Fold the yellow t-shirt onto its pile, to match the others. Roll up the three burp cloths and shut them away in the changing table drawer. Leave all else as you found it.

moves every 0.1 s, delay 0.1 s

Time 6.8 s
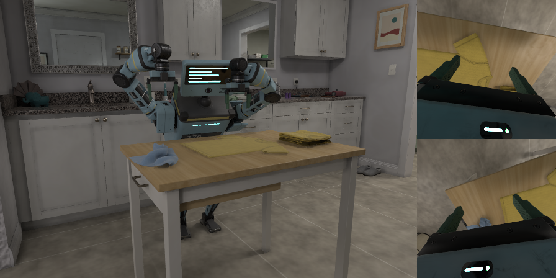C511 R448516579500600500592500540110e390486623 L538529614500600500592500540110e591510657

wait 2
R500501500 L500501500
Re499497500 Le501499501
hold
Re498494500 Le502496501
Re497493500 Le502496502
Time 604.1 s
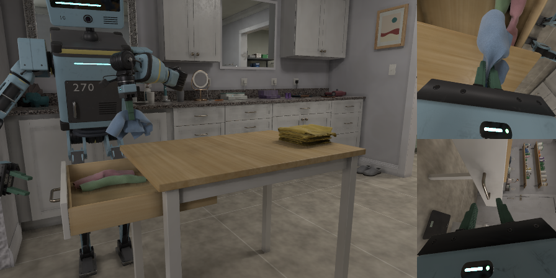C511 R350582471596520479523403513042e263536542 L429532518509600501453503588006e466490583

L519504523503500498500e519493517
L518503522503500498500e516497517
L517505522503500498500e514500517
L517504521503499498500e514495517
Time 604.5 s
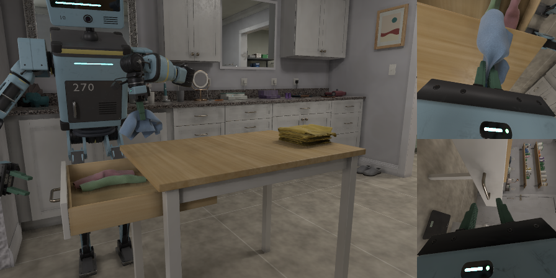C511 R350582471596520479523403513042e263536542 L438534530512599506453501588006e474488591

L515504519503499498500e513490515
L513503516502500499500e511492513
L510502513502500499500
L508502510502500499500
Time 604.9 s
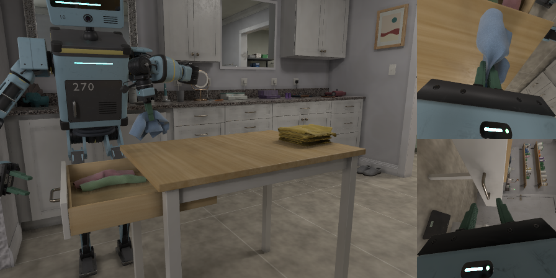C511 R350582471596520479523403513042e263536542 L444535536514599509453499588006e478486597

L505501506
hold
hold
hold
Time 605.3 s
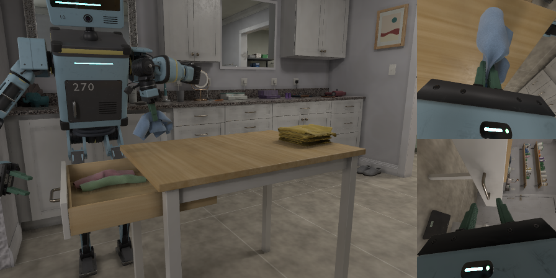C511 R350582471596520479523403513042e263536542 L445535539515598510453498588006e479486598

hold
hold
hold
hold
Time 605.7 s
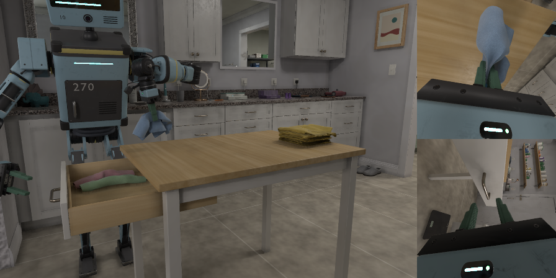C511 R350582471596520479523403513042e263536542 L445535539515598510453498588006e479486598

hold
hold
hold
hold
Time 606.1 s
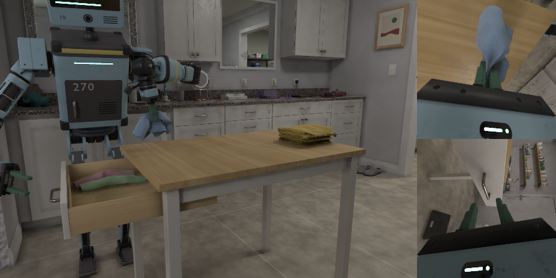C511 R350582471596520479523403513042e263536542 L445535539515598510453498588006e479486598

hold
hold
hold
hold
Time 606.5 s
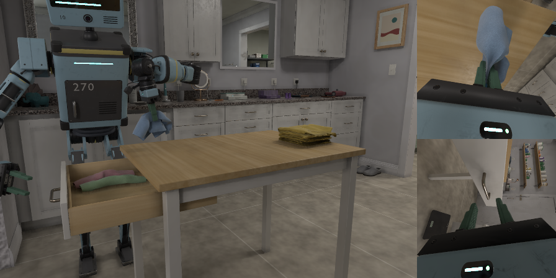C511 R350582471596520479523403513042e263536542 L445535539515598510453498588006e479486598

hold
hold
R500496500502501501500 L501502499498500500500
R501491501504501501500 L503503499497500501500
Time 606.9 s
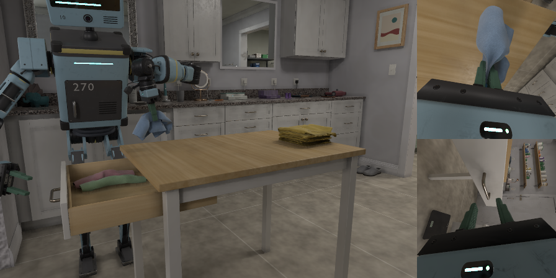C511 R351581471596520479523403512042e262536542 L445536538515598509453499588006e479486598

R501487502505501501500 L505503499496500501500
R501485502505500502500 L505504498496500501500
R501484502504500502500 L505505498496501501500
R501482501504501502504 L506505498495501502500
